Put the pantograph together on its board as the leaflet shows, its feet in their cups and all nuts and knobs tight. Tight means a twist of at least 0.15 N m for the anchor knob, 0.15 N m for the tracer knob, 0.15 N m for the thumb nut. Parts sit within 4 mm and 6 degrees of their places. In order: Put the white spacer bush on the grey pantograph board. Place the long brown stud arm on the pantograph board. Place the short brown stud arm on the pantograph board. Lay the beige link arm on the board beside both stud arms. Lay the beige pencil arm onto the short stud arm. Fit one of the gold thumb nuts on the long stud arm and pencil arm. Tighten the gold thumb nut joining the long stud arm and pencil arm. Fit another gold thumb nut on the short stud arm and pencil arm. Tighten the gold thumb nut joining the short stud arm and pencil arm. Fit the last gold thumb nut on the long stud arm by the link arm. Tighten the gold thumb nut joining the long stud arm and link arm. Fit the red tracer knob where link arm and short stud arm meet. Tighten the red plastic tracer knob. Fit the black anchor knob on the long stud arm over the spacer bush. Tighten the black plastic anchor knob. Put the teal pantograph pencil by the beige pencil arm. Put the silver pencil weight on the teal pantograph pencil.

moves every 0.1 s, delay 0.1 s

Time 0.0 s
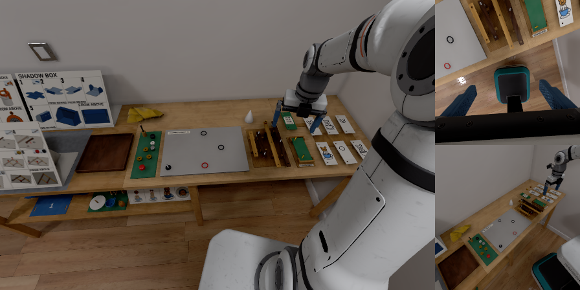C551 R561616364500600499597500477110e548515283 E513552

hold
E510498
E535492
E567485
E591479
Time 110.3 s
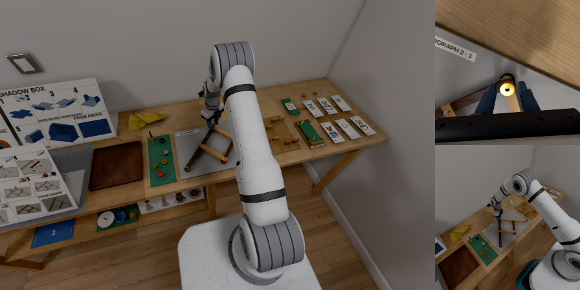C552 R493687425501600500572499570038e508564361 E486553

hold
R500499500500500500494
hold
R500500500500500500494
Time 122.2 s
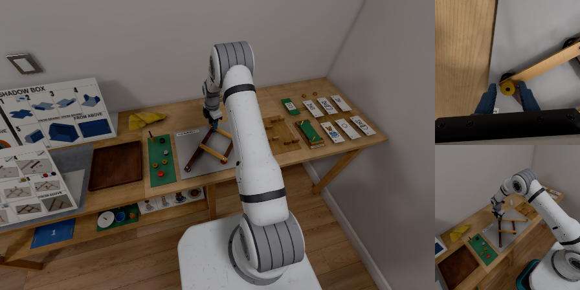C552 R492687426500600500559500419038e508564361 E486553

R500499500500439500500
R500500500500439500500
R500500500500439500500
R500500500500439500500
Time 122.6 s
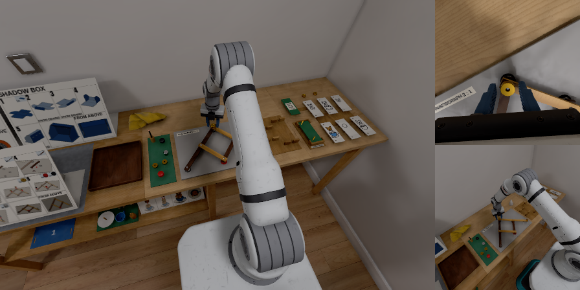C552 R492687425500600500600500496038e508564361 E486553

R500499499500439500500
R501499499500449500500
R501500500501472500500
R500500500501491500500
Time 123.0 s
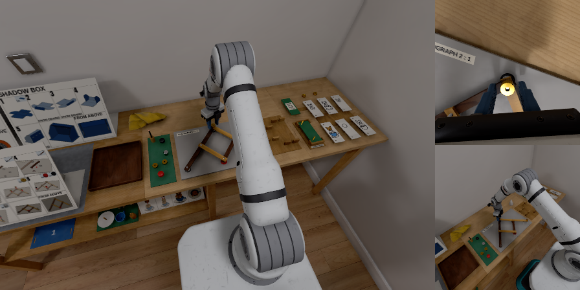C552 R493687425500600500573500568038e508564361 E486553

hold
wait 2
R500500500500500500494
hold
hold
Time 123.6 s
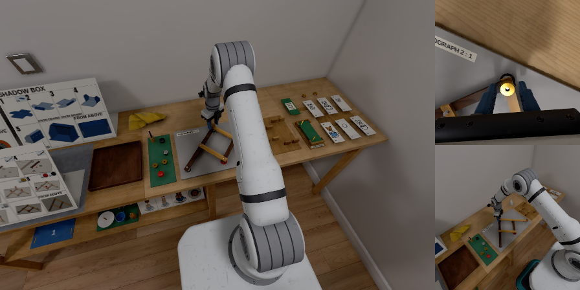C552 R493687425500600501571499570038e508564361 E486553

R500499500500500500494
hold
R500500500500500500494
R500500500
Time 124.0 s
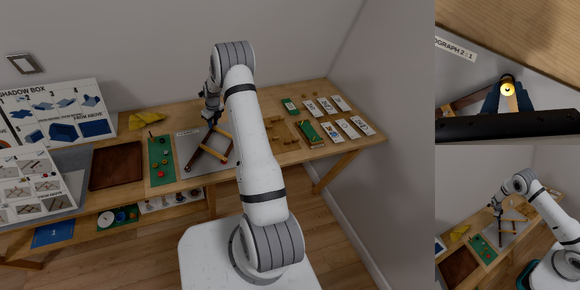C552 R493687425500600501571499570026e508564361 E486553

hold
hold
R500500500500500500494
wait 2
R500500500500507500500
R500500500500522500500
R500500500500535500500
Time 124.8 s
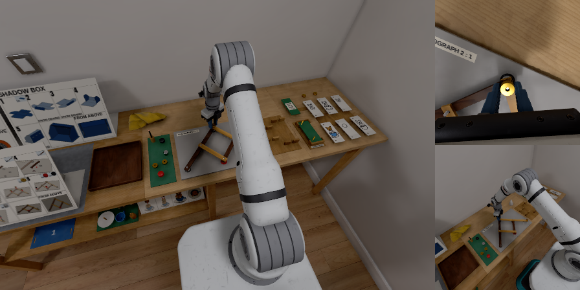C552 R493687425500600501574499567024e508564361 E486553

R500500500500539500500
R500500500500540500500
R500500500500540501500
R500500500500541501500
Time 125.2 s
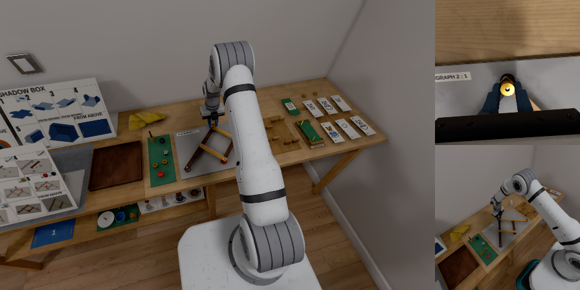C552 R492687425501600500598499519024e508564361 E486553

R500500500500541500500
R500500500500540500500
R500500500500540501500
R500500500500540501500
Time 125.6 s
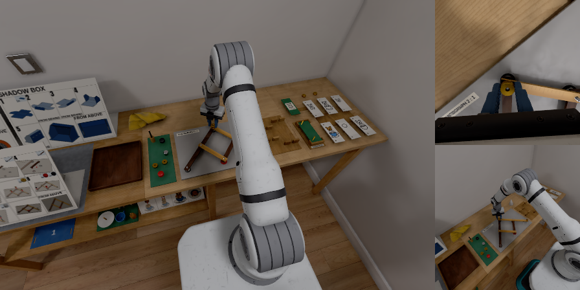C552 R492687426501600500592499461024e508564361 E486553

R500500500500540500500
R500500500500541500500
R500500500500541500500
R500500500500540500500
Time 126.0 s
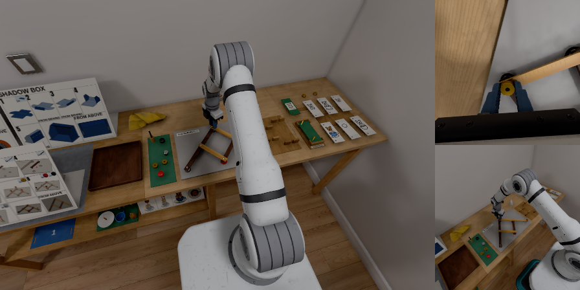C552 R493687426500600500554500416024e508564361 E486553

R500500500500540500500
R500500500500540501500
R500500500500541501500
R500500500500541500500
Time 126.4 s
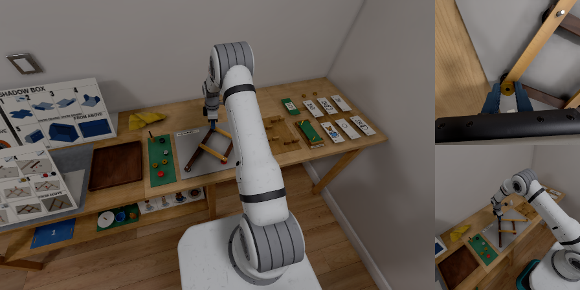C552 R493687427500600500497500400024e508564361 E486553

R500500500500540500500
R500500500500540500500
R500500500500534500500
R500500500500519500500
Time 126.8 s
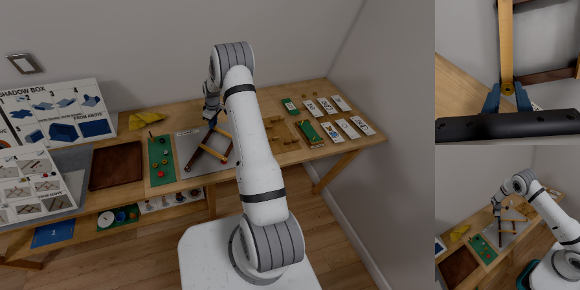C552 R494687427499600500441499419024e508564362 E486553

hold
hold
R500500500500500500514
hold
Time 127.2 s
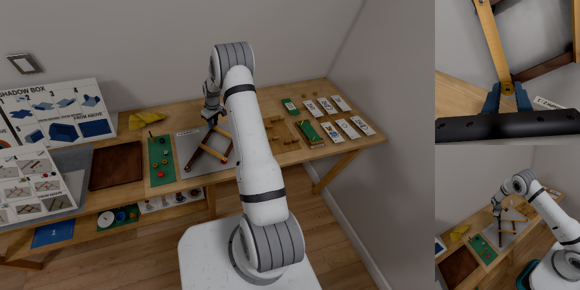C552 R494687427499600500428500430024e508564362 E486553

hold
hold
hold
hold
R500500500500491500500
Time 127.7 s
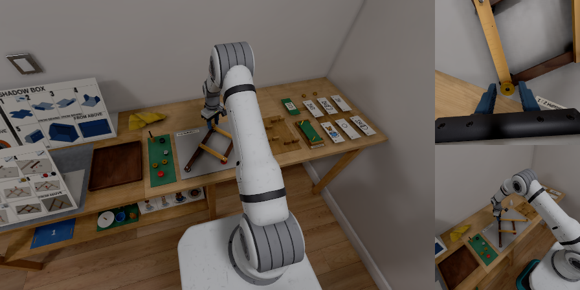C552 R494687427499600500428500430038e508564361 E486553

R500499500500468500500
R500499499500448500500
R500500499500440500500
R500500500500439500500
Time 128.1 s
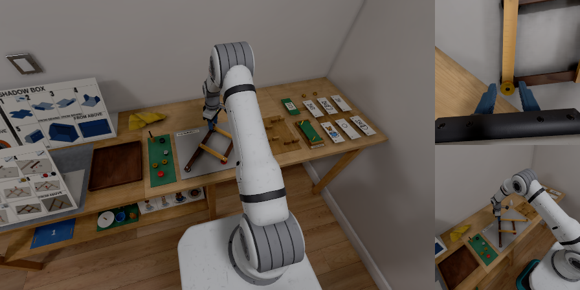C552 R493687427500600500463500407038e508564361 E486553

R501500500500439500500
R501499500500439500500
R500499500500440500500
R499500500500440500500
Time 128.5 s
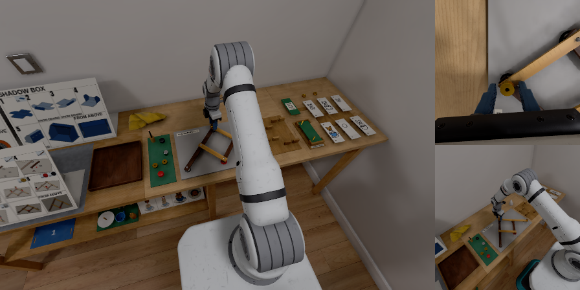C552 R493687426500600500550500413038e508564361 E486553

R500500500500439500500
R500500499500439500500
R500500499500439500500
R500500500500439500500
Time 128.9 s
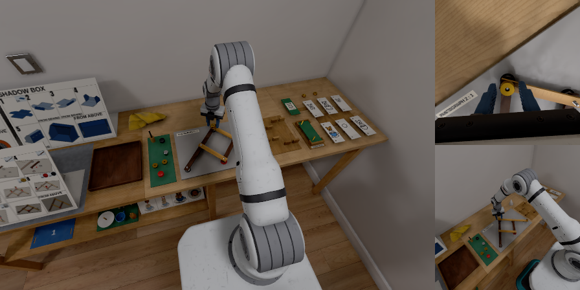C552 R492687425500600500599500485038e508564361 E486553

R500500501500439500500
R500499500501449500500
R500499499501472500500
R500499500500491500500
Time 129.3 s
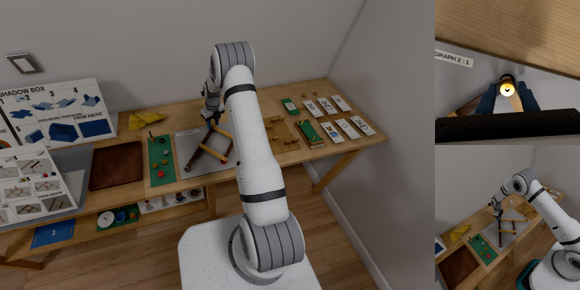C552 R493687425500600500577500564038e508564361 E486553

hold
hold
R500500499
hold
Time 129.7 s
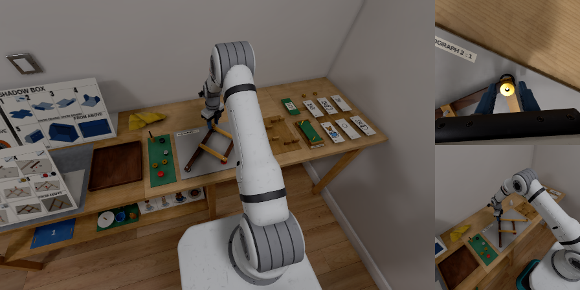C552 R493687425500600500571500570038e508564361 E486553

hold
R500500500500500500494
hold
R500500500500500500494
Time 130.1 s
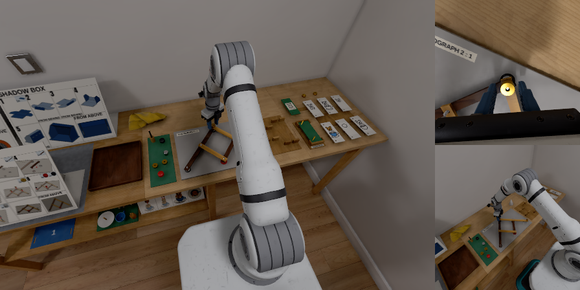C552 R493687425500600500572500570033e508564361 E486553

R500499500500500500494
hold
R500500500500500500494
hold
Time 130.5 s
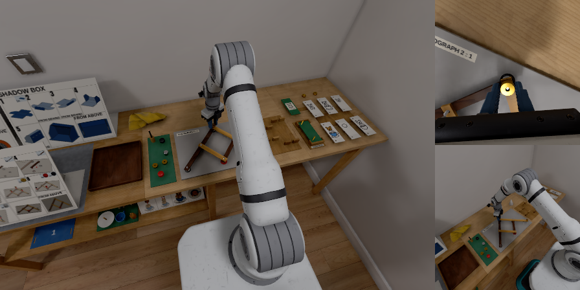C552 R493687425500600500572500570024e508564361 E486553

hold
hold
R500500500500500500494
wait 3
R500500500500506500500
R500500500500522500500
R501500500500535500500
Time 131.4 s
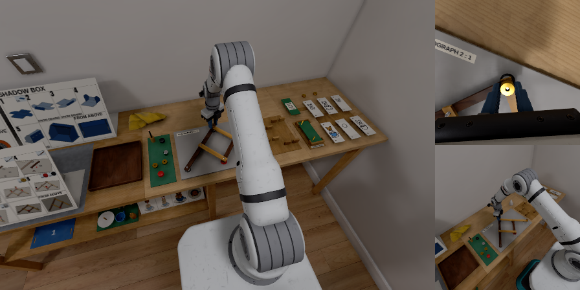C552 R493687425500600500576500564024e508564361 E486553

R501500500500540500500
R500500500500540500500
R500500500500540500500
R500500500500540500500
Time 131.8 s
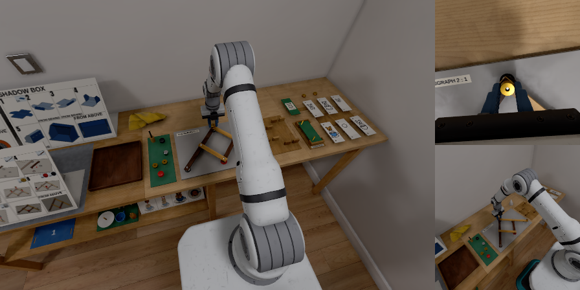C552 R492687425500600500599500512024e508564361 E486553

R500500500500540500500
R500500499500541500500
R500500499500541500500
R500500499500540501500
